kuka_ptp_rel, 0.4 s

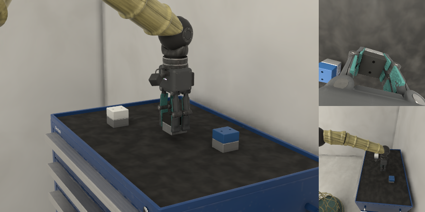R joints 130 -5 -26 78 26 -59 17, 874 -384 50, 0 0 -100, 71 71 0, 47. Torso joints 598. Camera -326 -691 456, 92 27 -28, 28 -96 0

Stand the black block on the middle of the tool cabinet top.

PTP_REL {A1 -1.12, A2 0.31, A3 0.49, A4 0.34, A5 0.16, A6 1.50, A7 -0.13}
GRIP(71.6)
